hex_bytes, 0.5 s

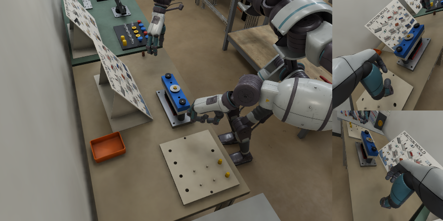R -47 745 1072, -1 100 0, -43 -1 -90, 67, tips 21 14 153, 33 102 155, 9 102 154. L 146 753 580, -1 100 0, 98 1 -17, 12, tips 24 -35 132, 26 -80 135, 8 -54 93. Base. Camera 885, 0 76 65, 100 0 0

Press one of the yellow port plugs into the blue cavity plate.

8008008008008008006EF8008008008008008008008008003B0B569837E77F0584E6F800800800800800800800800800800800800
